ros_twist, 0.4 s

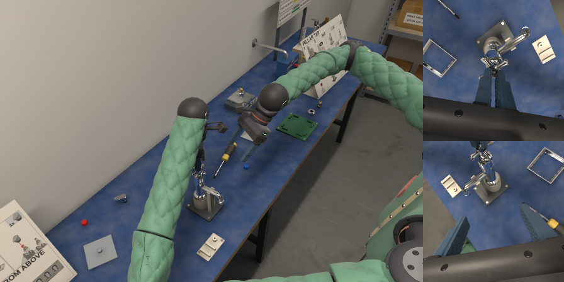R 633 7 218, 27 50 -82, 88 -48 -1, 80. L 703 133 211, -1 1 -100, -65 76 1, 7. Base. Camera 232 652 965, 45 -57 -68, -80 -60 -3

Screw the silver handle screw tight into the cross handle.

right_twist: {linear: {x: 0.000, y: 0.000, z: 0.000}, angular: {x: 0.00, y: 0.00, z: 0.00}}
right_gripper: {position: 0.080}
left_twist: {linear: {x: 0.000, y: 0.000, z: 0.000}, angular: {x: 0.00, y: 0.00, z: 0.00}}
left_gripper: {position: 0.013}
cmd_vel: {linear: {x: 0.000, y: 0.000}, angular: {z: 0.000}}
